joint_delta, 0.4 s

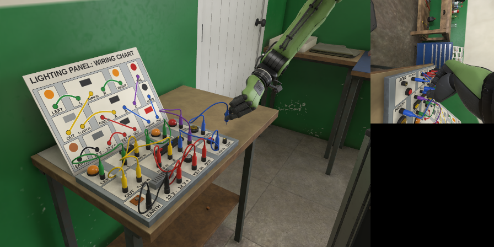R joints -53 44 97 20 -35, 234 -362 941, 71 -30 -64, 38 92 -2, 0, tips 16 37 124, 17 58 125, 7 45 63, -10 43 56. Torso joints 932. Camera 616 352 1332, -28 -84 -47, -95 32 1

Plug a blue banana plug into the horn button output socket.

R539433465478485500t503526489i504472486m500500501r500500500
